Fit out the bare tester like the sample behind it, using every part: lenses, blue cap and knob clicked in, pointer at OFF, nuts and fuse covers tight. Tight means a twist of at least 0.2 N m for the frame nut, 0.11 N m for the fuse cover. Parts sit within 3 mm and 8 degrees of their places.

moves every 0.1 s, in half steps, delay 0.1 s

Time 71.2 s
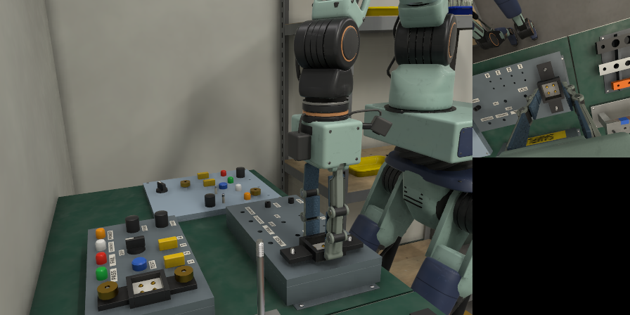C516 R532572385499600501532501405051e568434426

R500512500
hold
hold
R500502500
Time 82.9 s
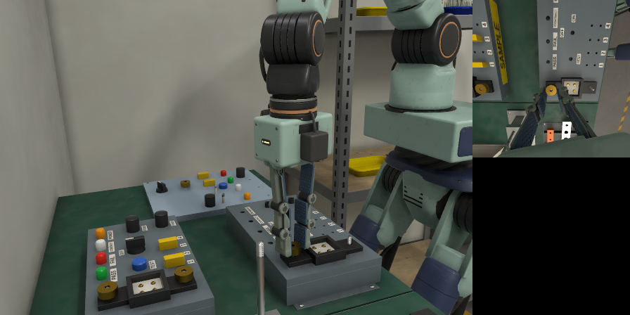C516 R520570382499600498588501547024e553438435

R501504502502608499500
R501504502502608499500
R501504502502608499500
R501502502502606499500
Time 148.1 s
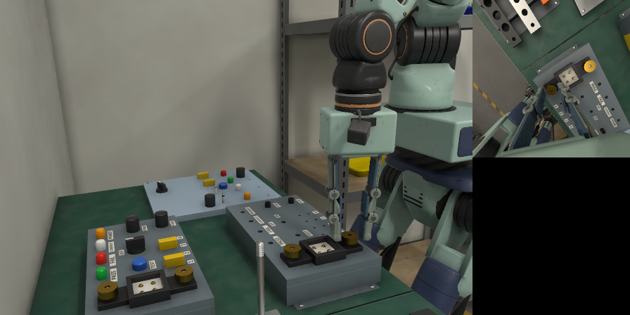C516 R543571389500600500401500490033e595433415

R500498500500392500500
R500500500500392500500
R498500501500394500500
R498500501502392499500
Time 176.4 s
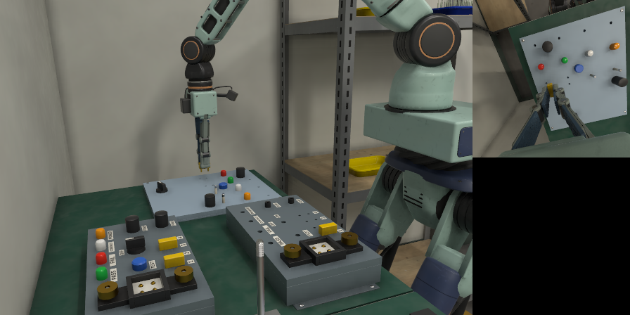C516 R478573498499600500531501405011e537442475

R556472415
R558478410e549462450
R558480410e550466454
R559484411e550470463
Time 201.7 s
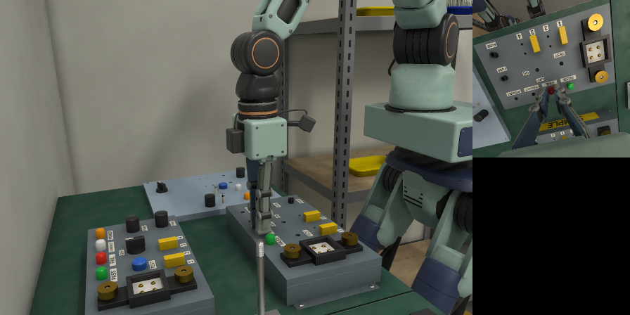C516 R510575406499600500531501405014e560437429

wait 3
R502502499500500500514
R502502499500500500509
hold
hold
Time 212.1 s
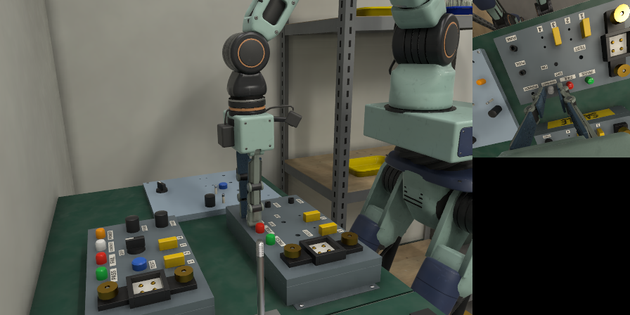C516 R506575416500600501531501405029e557436433

hold
hold
hold
R500490500
R500480500
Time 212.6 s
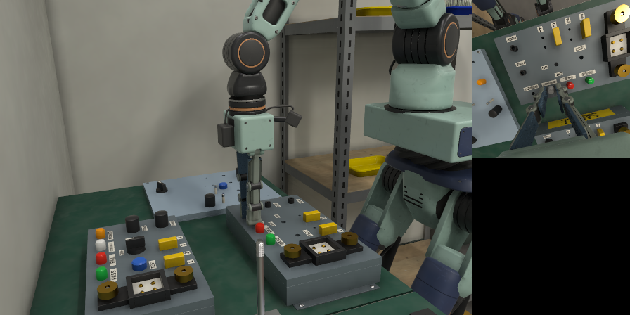C516 R506575416500600501531501405023e557436433

R501470502
R499462509500500500504
R499466530
R498474555
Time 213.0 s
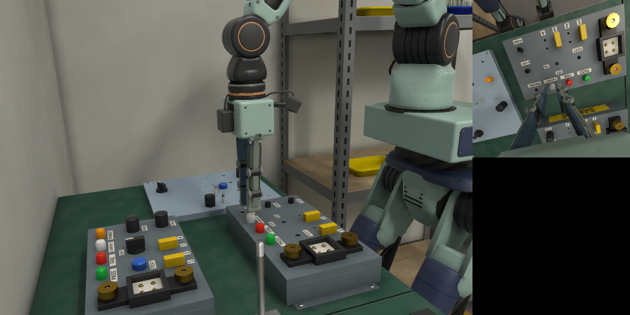C516 R506568418499600501531501405027e560433436

R495484579
R495492599
R496504607
R496514607
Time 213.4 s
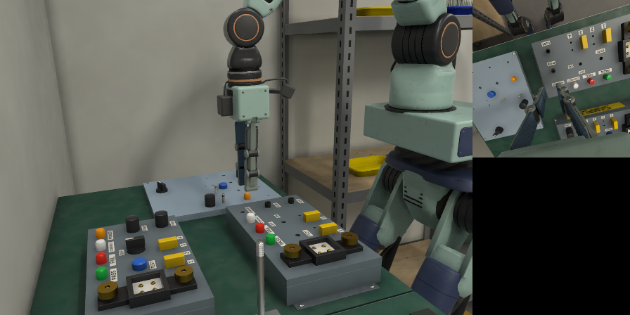C516 R505565436499600501531501405027e561428445

R494524604
R497532598e470510534
R499542578e465518525
R501548556e461522520
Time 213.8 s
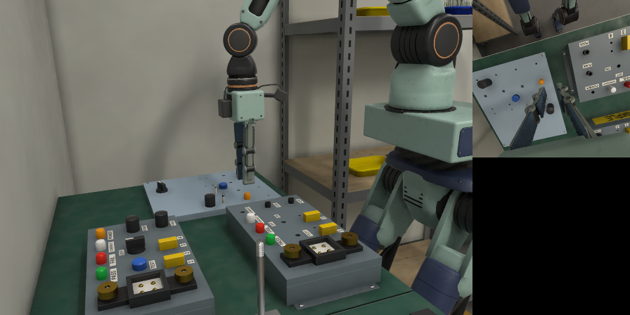C516 R504571458500600500531501405027e556429454

R500544526e465522510
R501536508e474520500
R499528498
R501520497
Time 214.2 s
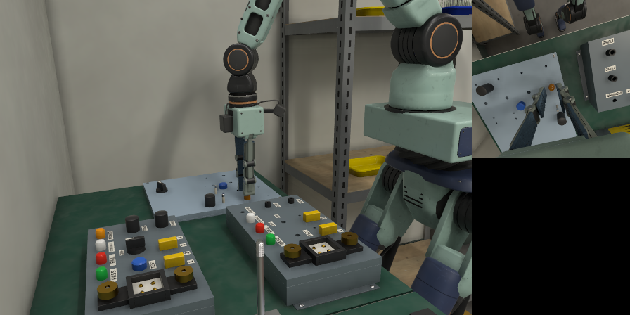C516 R504580463500600501531501405027e548433457

R502514499
R503508501
hold
hold
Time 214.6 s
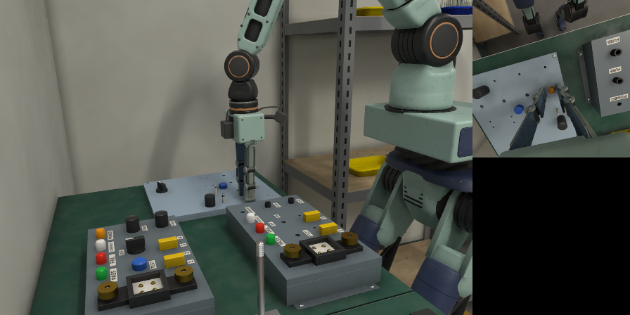C516 R505582463500600501531501405027e546435457

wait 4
R501500497
hold
hold
R500500500500500500473
hold
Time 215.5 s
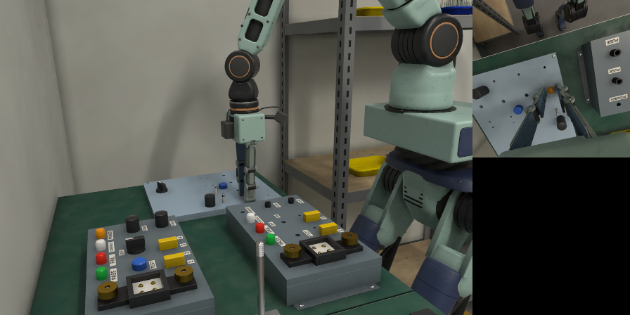C516 R505582463499600501531501405027e546435457

hold
hold
hold
hold
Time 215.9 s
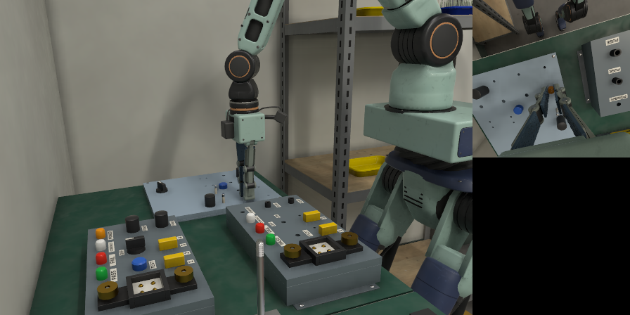C516 R505582463499600501531501405015e546435457

hold
hold
R500492500
R500480500
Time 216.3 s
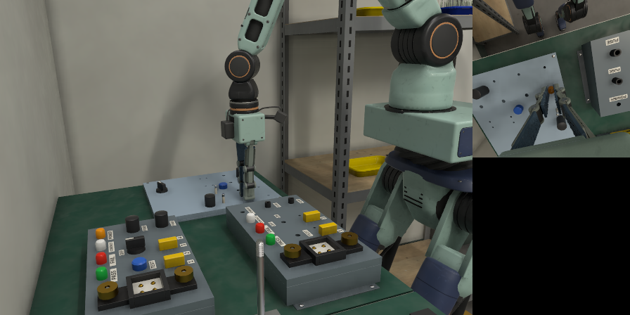C516 R505582463499600501531501405014e546435457

R499464492
R498454479
R498450451
R497456424
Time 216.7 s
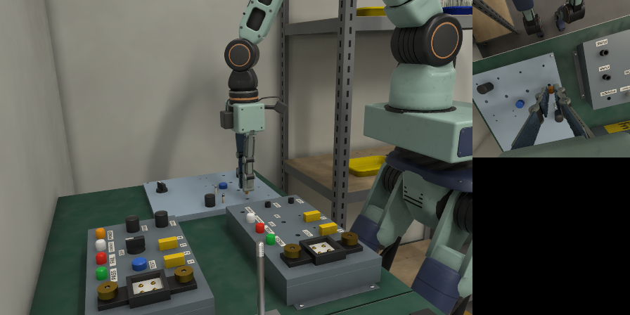C516 R505575461499600501531501405014e551431456

R495466403
R491478393
R492492404
R496502420
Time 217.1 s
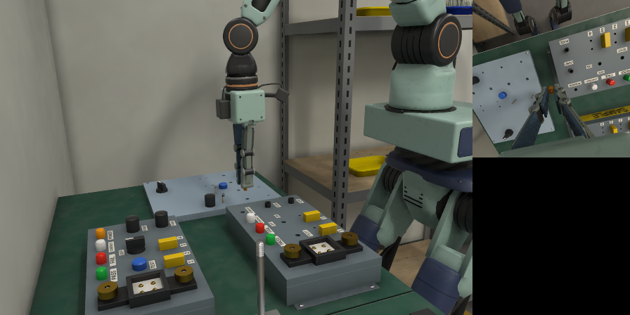C516 R503568441499600502531502405014e558429447

R496508441
R496512463
R498514479
R501516491
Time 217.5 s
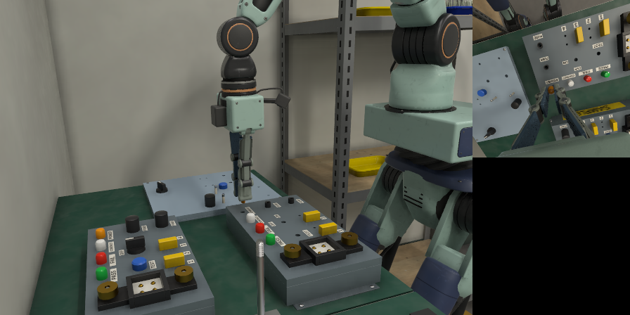C516 R502569428500600501531502405014e558432440

R501514497
R498508501
R498504501
hold
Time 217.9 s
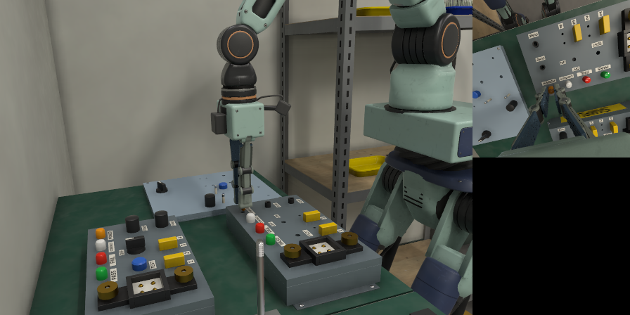C516 R502572427500600501531501405014e556434439

hold
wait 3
R499502503
R499504503
R500508500
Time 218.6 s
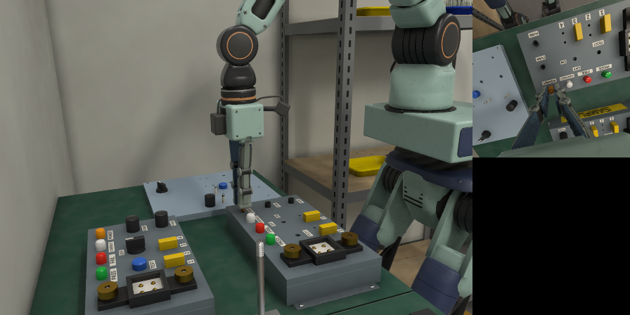C516 R502572427499600501531501405014e556434439

hold
R500506500
hold
hold
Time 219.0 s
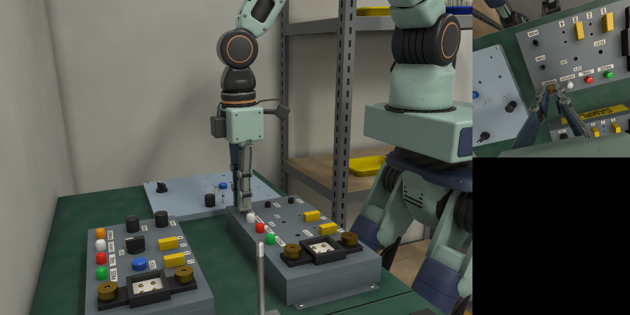C516 R502573427499600501531501405014e555435439

hold
R502502499
R502506499
R500510500
R500508500
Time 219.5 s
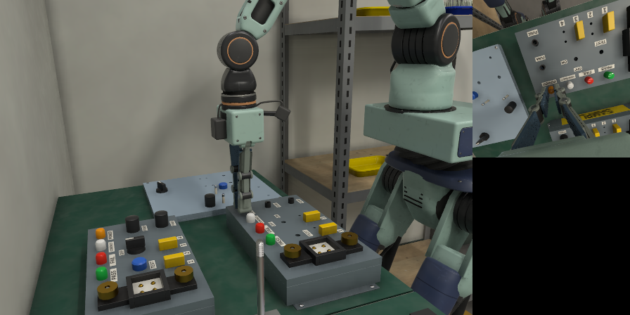C516 R502574427499600501531501405014e555435439

R500508500
hold
hold
hold
R500504500
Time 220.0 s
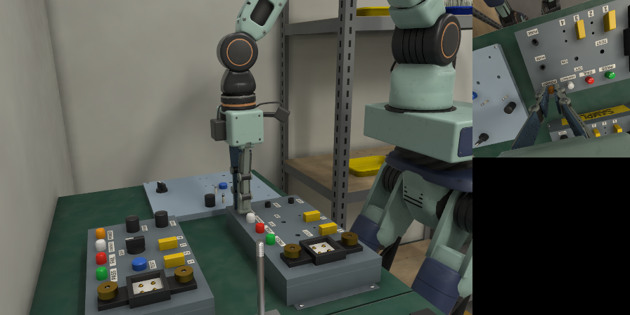C516 R502575427499600501531501405014e554435439

R500500500
R500498500
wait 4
R500498500500500500514
R500498500500500500509
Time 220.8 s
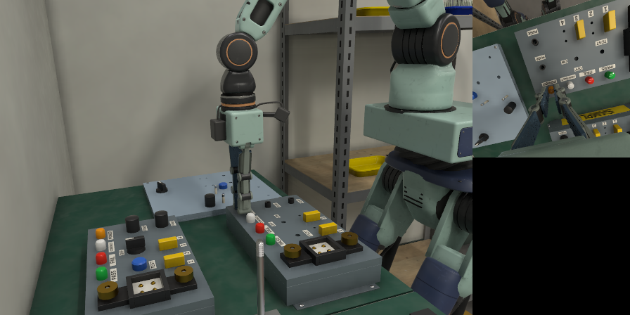C516 R502575427500600501531501405014e554435439

hold
hold
hold
hold
R500492500
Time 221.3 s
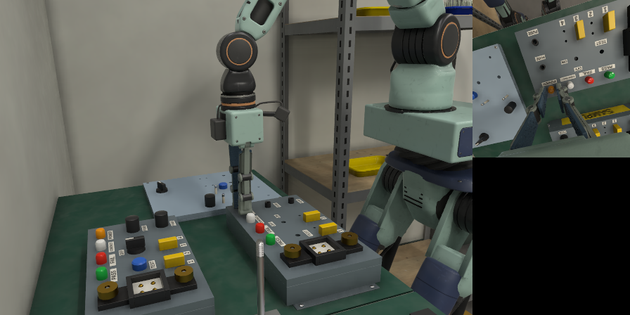C516 R502574427500600501531501405024e554435439

R500482500
R501468504
R500464511500500500510
R492466533
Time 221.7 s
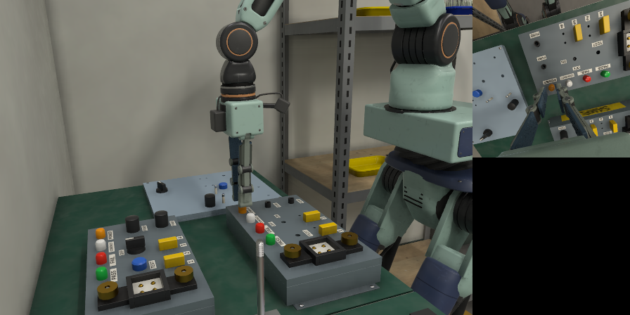C516 R502569427499600501531501405024e556433440

R486476557
R481482581e496490532
R480490594
R478498601
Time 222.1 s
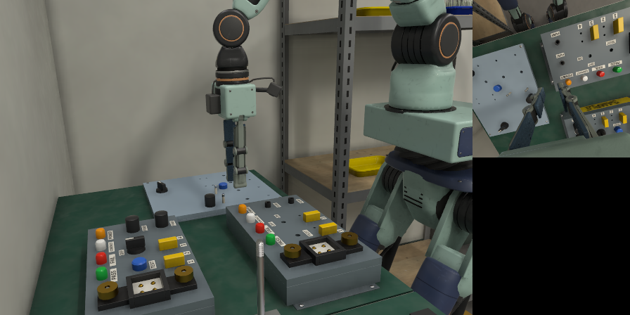C516 R499564441499600501531501405034e558430446

R476504607
R476508607
R475512605
R477524598
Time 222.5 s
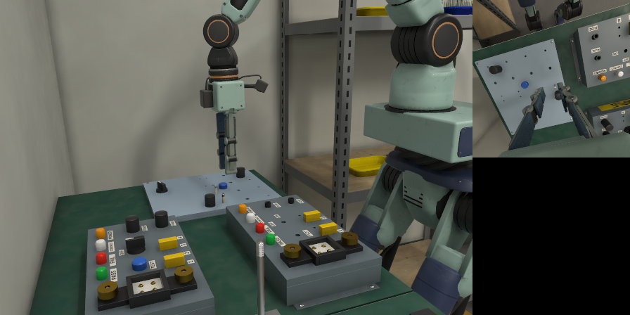C516 R494565464500600500531500405034e553430456

R480536590
R486546566
R492548538
R498544516
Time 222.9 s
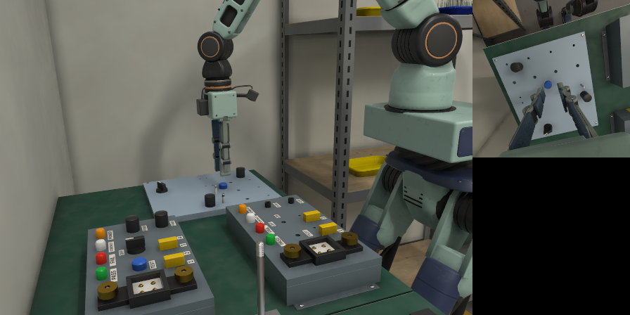C516 R490574481500600500531500405034e544435465

R500536506
R503526501
R500518500
R500514500
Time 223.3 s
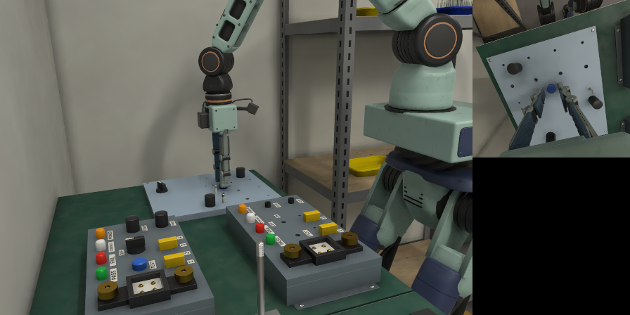C516 R490581482500600501531501405034e539440467

R500508500
hold
hold
hold
hold
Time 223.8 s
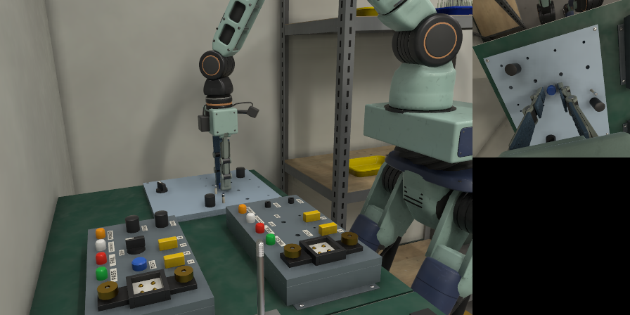C516 R490582482499600501531501405034e538441467

hold
R499500498
R499502498500500500467
hold
R500500500
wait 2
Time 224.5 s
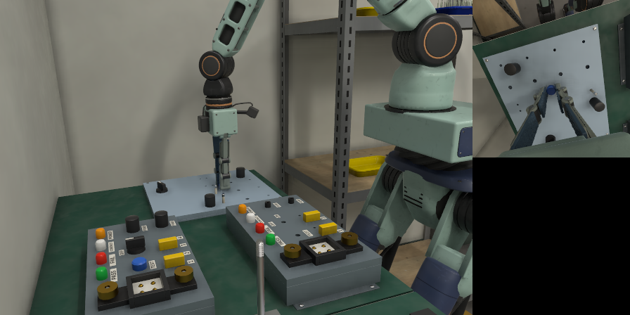C516 R490582482499600501531501405021e538441467

hold
hold
hold
R500490500
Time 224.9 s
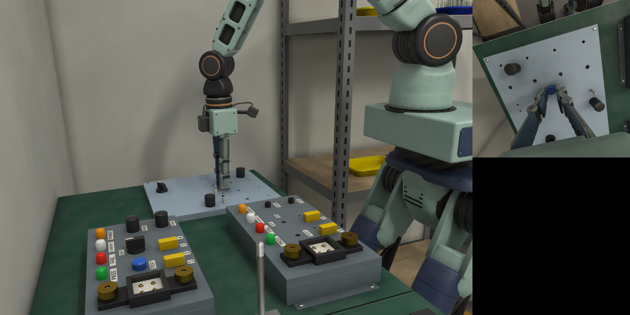C516 R490582482499600501531501405020e538441467

R500478500
R500462500
R502450495
R512444471
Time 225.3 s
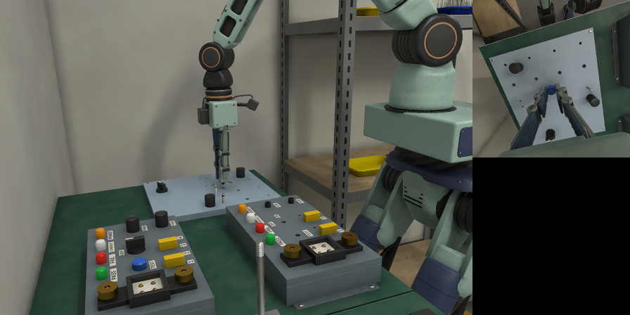C516 R490576482499600501531501405020e541438466

R526446446
R534456424
R539464409e552470453
R543472403
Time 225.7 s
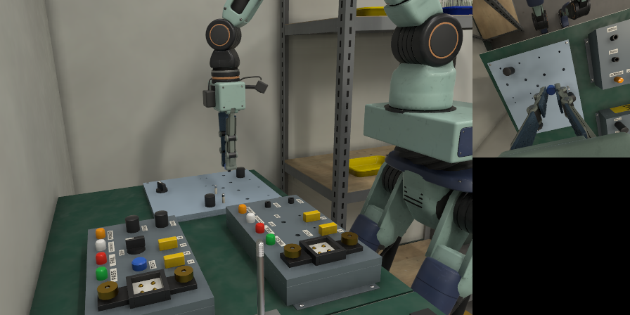C516 R496565469499600501531501405020e551430461

R544478400
R545484398
R548488394
R547492397
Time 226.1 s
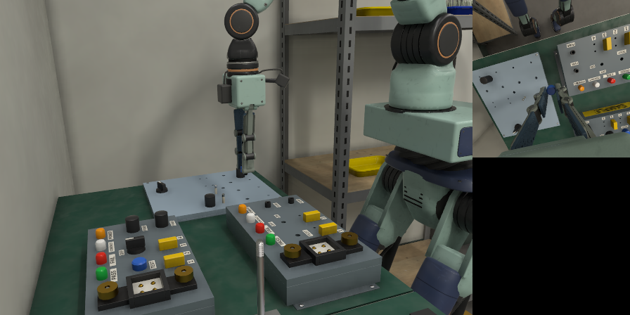C516 R506561447499600501531502405020e562425452

R545496398
R545498398
R544502400
R543506403
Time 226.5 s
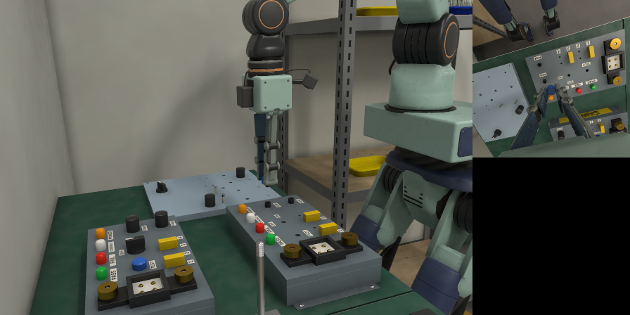C516 R515560425499600501531502405020e569424444

R542512406
R535520417
R529528432
R518532458
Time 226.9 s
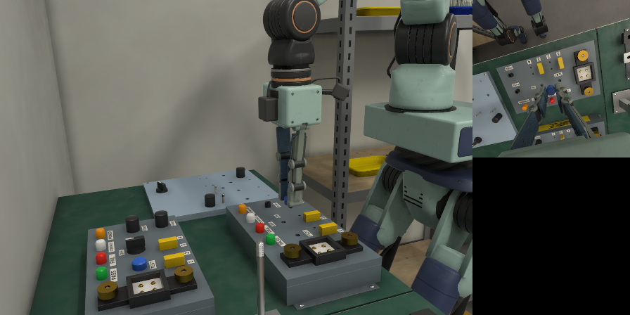C516 R524563405499600502531502405020e573426436

R508534482
R500528496
R500522500
R500514500
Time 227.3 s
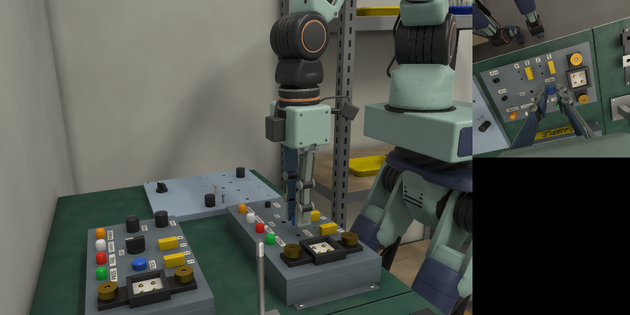C516 R525570401499600501531501405020e571430430

R500510500
Re503504492
hold
hold
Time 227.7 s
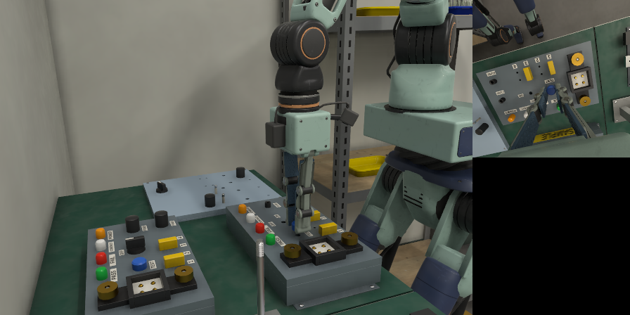C516 R525572401499600501531501405020e570431429

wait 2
R499500498
R499502498
R499506498
R499508498
